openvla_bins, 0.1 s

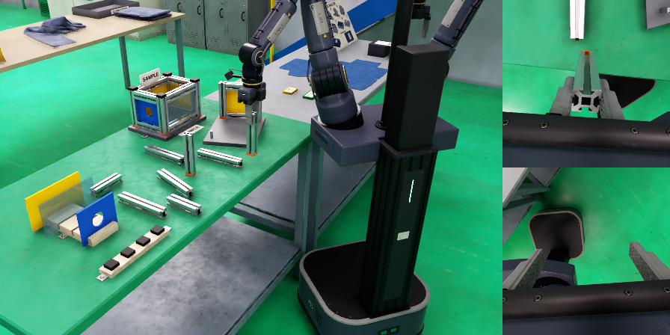R 663 -546 2082, 0 87 49, 95 -15 26, 110. L 3 -168 1737, 0 88 48, 52 -41 75, 30. Base. Camera 888, 0 -87 -49

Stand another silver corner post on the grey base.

128 128 128 128 128 128 255 127 123 133 128 125 127 48 128 128 128
